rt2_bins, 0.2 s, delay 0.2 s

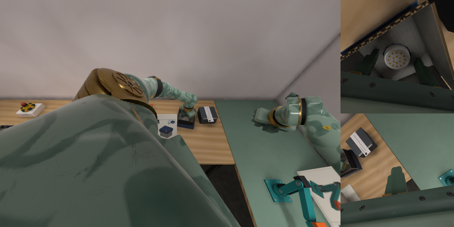R 529 140 1113, 36 28 -89, 61 -79 0, 0. L 404 472 825, 0 0 -100, 11 -99 0, 76. Base. Head 63 51. Camera 60 68 1527, 29 56 -78, 89 -46 0

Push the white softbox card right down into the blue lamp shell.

0 128 128 128 128 128 128 254 127 128 125 128 128 128 78 128 128 128 128 128
